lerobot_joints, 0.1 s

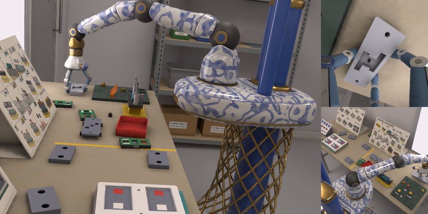R joints 36 74 10 45 -11 61 -27, 600 -333 4, 1 0 -100, 100 -2 0, 71, tips 0 -47 146, 36 22 147, -36 22 146. Torso joints 576. Base. Camera 570 1261 426, -22 -93 -29, -97 20 12
{"j1.pos": 35.5, "j2.pos": 74.3, "j3.pos": 9.9, "j4.pos": 45.4, "j5.pos": -10.5, "j6.pos": 60.9, "j7.pos": -26.6, "grip.pos": 50, "thumb_x.pos": 0.0, "thumb_y.pos": -46.7, "thumb_z.pos": 146.4, "index_x.pos": 36.0, "index_y.pos": 22.1, "index_z.pos": 146.8, "middle_x.pos": -35.7, "middle_y.pos": 22.0, "middle_z.pos": 146.5, "t1.pos": 576.1, "forward.pos": 0.0, "left.pos": 0.0, "turn_left.pos": 0.0}

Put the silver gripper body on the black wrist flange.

{"j1.pos": 35.6, "j2.pos": 73.6, "j3.pos": 9.9, "j4.pos": 45.8, "j5.pos": -10.5, "j6.pos": 61.1, "j7.pos": -26.6, "grip.pos": 35, "thumb_x.pos": 0.0, "thumb_y.pos": -28.8, "thumb_z.pos": 142.6, "index_x.pos": 22.0, "index_y.pos": 11.2, "index_z.pos": 142.1, "middle_x.pos": -21.8, "middle_y.pos": 11.0, "middle_z.pos": 141.7, "t1.pos": 576.2, "forward.pos": 0.0, "left.pos": 0.0, "turn_left.pos": 0.0}
